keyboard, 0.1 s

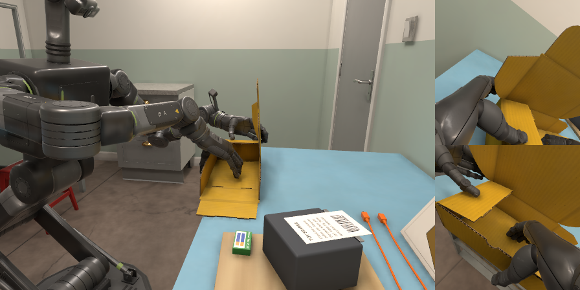R 4 333 850, -4 96 26, 100 2 5, 84, tips 15 -2 125, 21 96 125, 4 97 126, -12 97 122, -28 98 106. L 104 263 976, 20 34 -92, -98 9 -17, 96, tips 21 8 123, 21 -104 124, 4 -106 125, -13 -107 122, -28 -101 104. Base. Camera 356, 0 29 96, 100 0 0

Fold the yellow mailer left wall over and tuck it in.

R> x1 L> f1 index 0 1 0
